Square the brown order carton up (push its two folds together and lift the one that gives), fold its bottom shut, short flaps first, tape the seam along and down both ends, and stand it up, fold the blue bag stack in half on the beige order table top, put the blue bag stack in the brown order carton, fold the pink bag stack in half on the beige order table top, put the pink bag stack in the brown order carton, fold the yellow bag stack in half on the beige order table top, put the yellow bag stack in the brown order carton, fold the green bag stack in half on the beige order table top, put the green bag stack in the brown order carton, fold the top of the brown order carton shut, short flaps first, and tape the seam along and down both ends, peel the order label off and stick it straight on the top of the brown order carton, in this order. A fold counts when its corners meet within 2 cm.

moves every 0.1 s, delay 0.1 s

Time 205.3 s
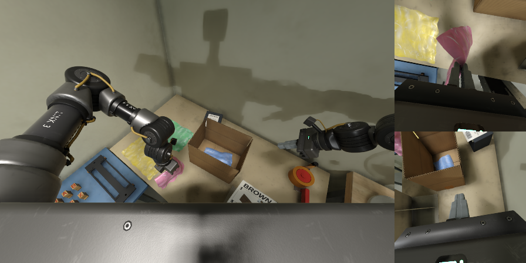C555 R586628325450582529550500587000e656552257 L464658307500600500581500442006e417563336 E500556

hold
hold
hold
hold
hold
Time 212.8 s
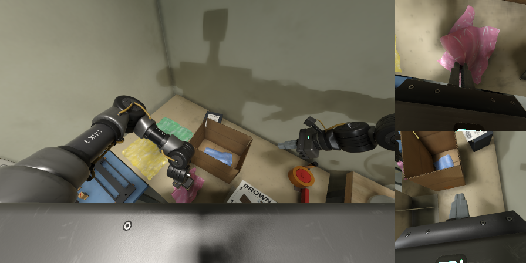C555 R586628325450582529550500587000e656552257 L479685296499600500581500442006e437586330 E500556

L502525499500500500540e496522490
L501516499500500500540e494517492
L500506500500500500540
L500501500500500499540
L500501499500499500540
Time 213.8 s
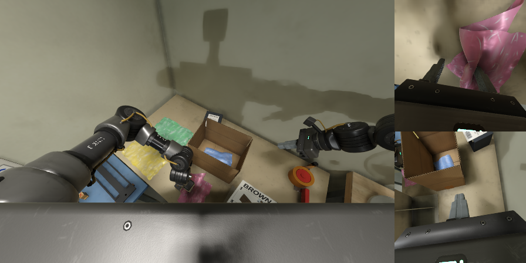C555 R587628325450582529550500587000e656552257 L480691296500600500582500442070e435592328 E500556

L503468498500500500480
L511465493499500499500
L521470485498500498500
L528476479498500497500
L530481479498500496500
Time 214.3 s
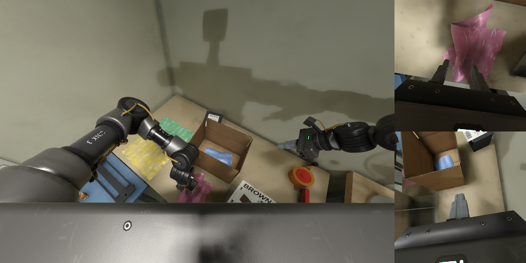C555 R587628325450582529550500587000e656552257 L487677291503600498582496442050e443585330 E500556

L520489485
hold
L500500499499500500500
hold
hold
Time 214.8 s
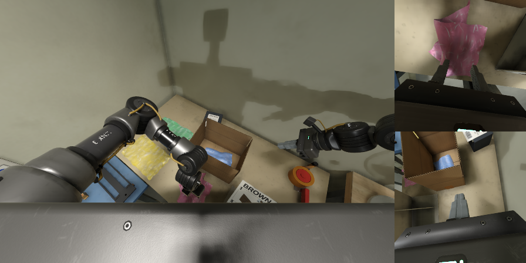C555 R587628324450582529550500587000e656552257 L492674287505600496581493442050e448584330 E500556

L514504491
L527509483501500501500
L531517480502500502500
L525525484502500503500e536517480
L514535490502501503500e521525479
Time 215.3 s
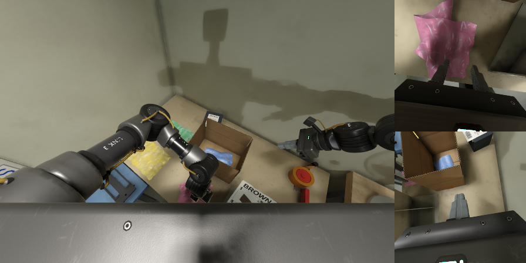C555 R586628325450582529550500587000e656552257 L503681280503600498582496442050e461590324 E500556

L505538497503500503500e504533479
L499532500502500502500e495529483
L498521500
L499511500
hold
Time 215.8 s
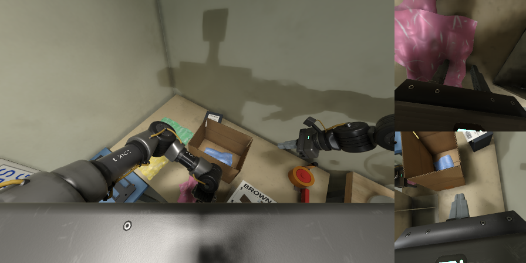C555 R587628324450582529550500587000e656552257 L504694279499600500581501442050e463601316 E500556

hold
L500501500500500499460
L500501500500500499460
L499501500500500500460
L500501500499500500460
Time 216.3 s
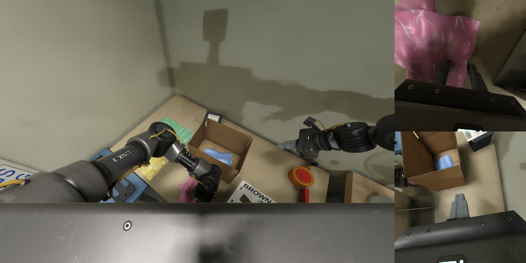C555 R587628325450582529550500587000e656552257 L504694279499600501581501442029e463601316 E500556

L500501500499500500490
L500501500500500499492
L499501501500500500495
L498501501
L498499501
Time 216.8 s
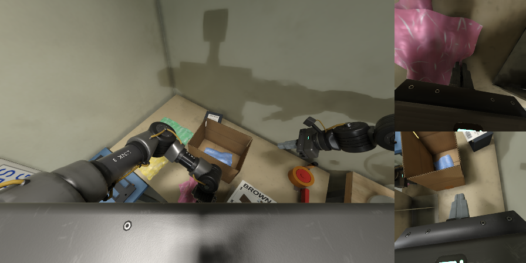C555 R587628325450582529550500587000e656552257 L504694279499600500581501442003e463601316 E500556

L497488501
L496475503
L493465506
L489462510e499467520
L483461514500500500500e496458524
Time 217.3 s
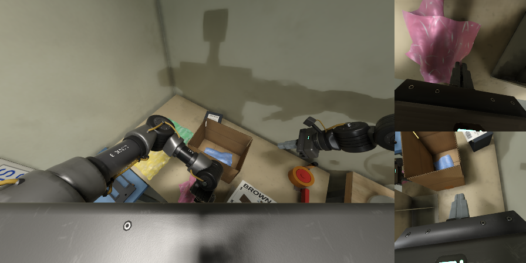C555 R586628325450582529550500587000e656552257 L501682282500600500581500442003e462593322 E500556

L478460519e489455525
L475458521e485449525
L474458522e481448522
L474458521e476451519
L474459521e474449516
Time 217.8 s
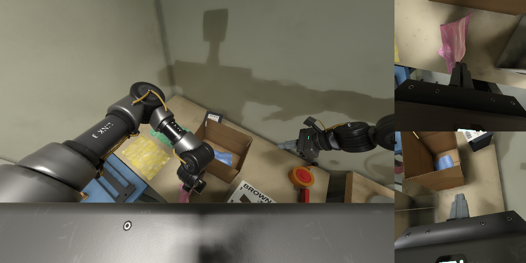C555 R586628324450582529550500587000e656552257 L489661292500600500581500442003e453568334 E500556

L474460522e473444513
L473460523e467446510
L472461523
L470463522
L468464523
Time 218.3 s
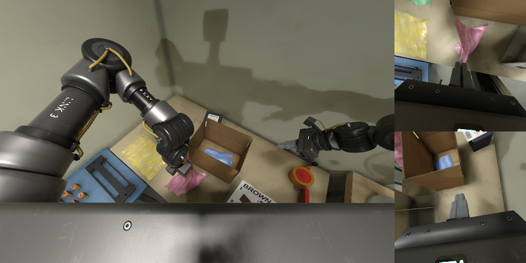C555 R586628325450582529550500587000e656552257 L475640303500600500581500442003e435543338 E500556

L468465524
L468466524
L467468524
L464474524
L459481526
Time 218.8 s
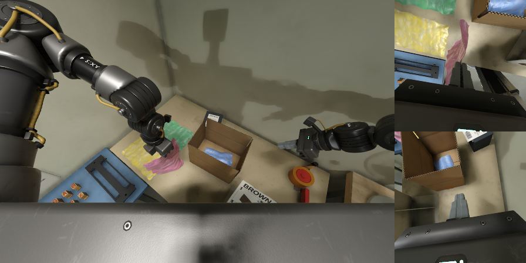C555 R586628325450582529550500587000e656552257 L458623316500600500581500442003e407527332 E500556

L456489526e446490477
L454495525
L453498525
L456499523
L472500514
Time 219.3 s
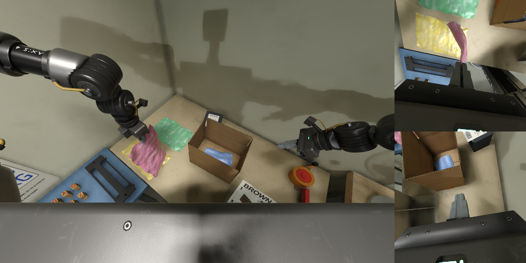C555 R587628325450582529550500587000e656552257 L435620328500600500581500442003e381525320 E500556

hold
hold
hold
hold
hold
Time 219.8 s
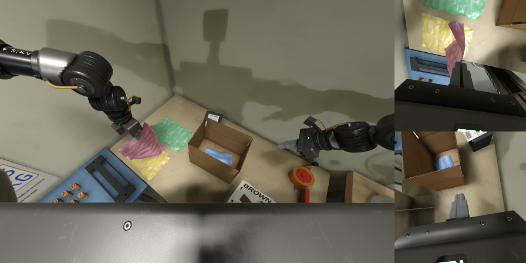C555 R586628325450582529550500587000e656552257 L432620330499600500581501442003e378526318 E500556

hold
L499500500
hold
hold
hold
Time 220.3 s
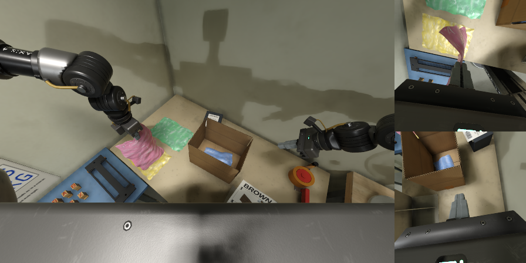C555 R586628324450582529550500587000e656552257 L432620330500600500581500442003e379526318 E500556

hold
hold
hold
hold
hold
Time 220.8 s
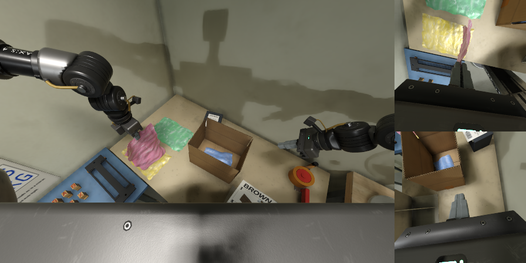C555 R587628325450582529550500587000e656552257 L432620330500600500581500442003e379526318 E500556

hold
hold
hold
hold
hold
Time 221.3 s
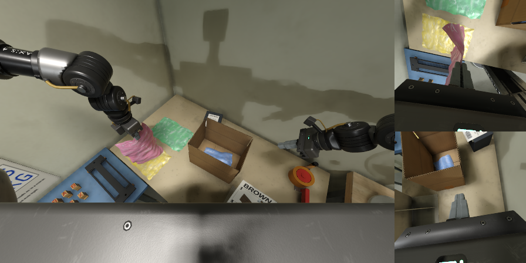C555 R587628325450582529550500587000e656552257 L432620330500600500581501442003e379526318 E500556

hold
hold
hold
hold
hold
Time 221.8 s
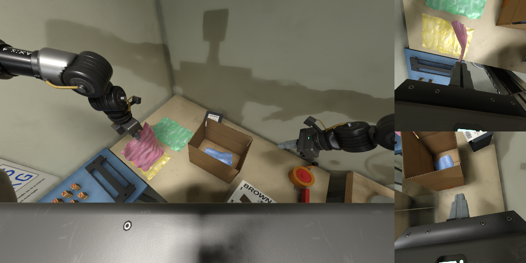C555 R587628325450582529550500587000e656552257 L432620330500600500581501442003e379526318 E500556

hold
hold
hold
hold
hold
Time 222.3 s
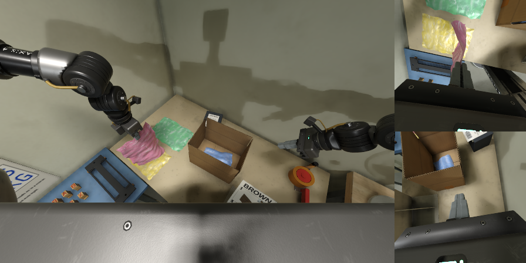C555 R587628325450582529550500587000e656552257 L432620330500600500581501442003e379526318 E500556

hold
hold
hold
hold
hold
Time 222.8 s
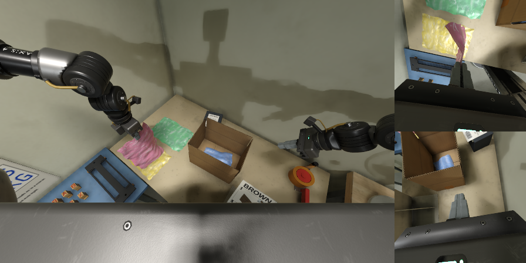C555 R587628325450582529550500587000e656552257 L432620330500600500581501442003e379526318 E500556

hold
L514510490
L527520481
L535525476e535516526
L535524476e538517525
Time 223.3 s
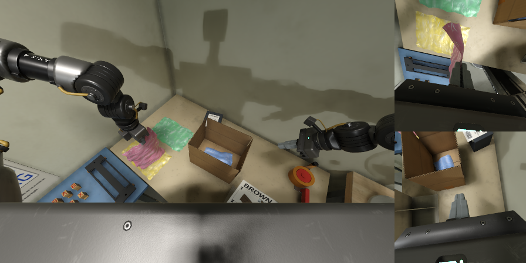C555 R587628325450582529550500587000e657552257 L441627324499600500581501442003e388530325 E500556

L534526476499500499500e540522522
L532528476e541527520
L530530477e539530518
L530530478499500498500e539531514
L530533478
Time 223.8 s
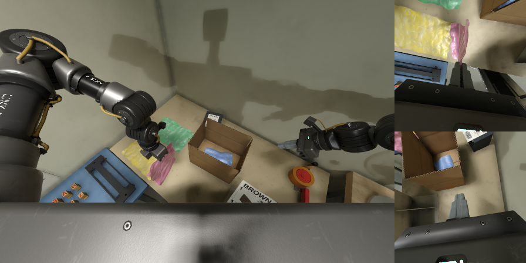C555 R587628325450582529550500587000e656552257 L458642312501600499581499442003e409544335 E500556

L530533479499500498500
L529533479499500498500
L528533479
L528532479499500498500
L529533478499500498500
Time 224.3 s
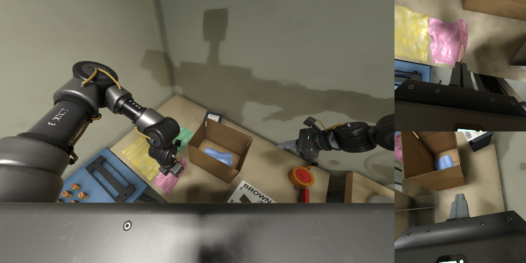C555 R587628324450582529550500587000e656552257 L473659301503600497581496442003e427564337 E500556

L529533479499500498500
L529532479499500498500
L527528480499500498500e525530490
L524525482499500498500e523525490
L523524483499500498500
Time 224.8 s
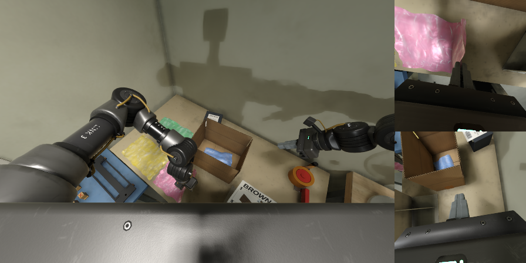C555 R586628325450582529550500587000e656552257 L487675291506600495581492442003e441581332 E500556

L523524484499500498500
L523523483499500498500
L523524483499500498500
L523524483499500498500
L522522484499500498540e507530481
